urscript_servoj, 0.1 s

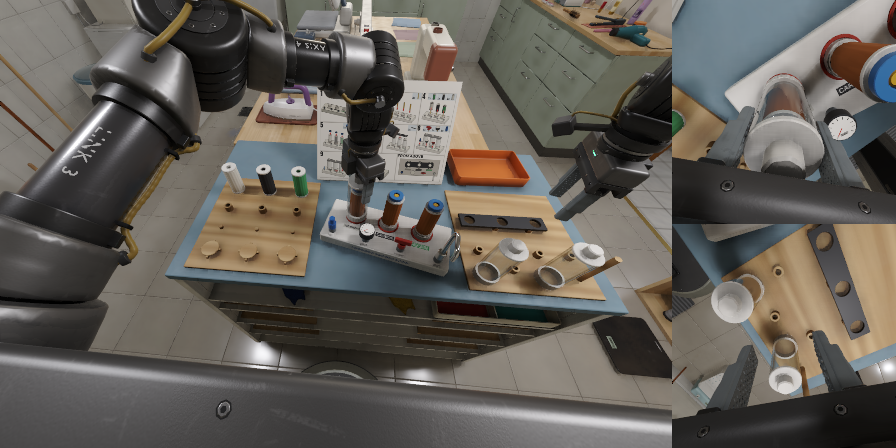R joints 135 50 -131 111 -76 24 -111, 470 -400 1111, 0 0 -100, 97 -26 0, 55. L joints 108 -7 -113 72 -70 24 110, 557 -16 1023, 0 0 -100, -87 -50 0, 57. Torso joints 773. Camera 124 5 1460, 59 5 -80, 9 -100 0
servoj([2.3529, 0.8650, -2.2873, 1.9331, -1.3306, 0.4206, -1.9373]) # right
rq_move(128) # right
servoj([1.8786, -0.1233, -1.9780, 1.2635, -1.2292, 0.4228, 1.9231]) # left
rq_move(124) # left
set_torso([0.773])

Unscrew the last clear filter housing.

servoj([2.3504, 0.8648, -2.2871, 1.9345, -1.3288, 0.4181, -1.9352]) # right
servoj([1.8716, -0.1216, -1.9703, 1.2619, -1.2380, 0.4132, 2.2901]) # left
rq_move(147) # left
set_torso([0.774])
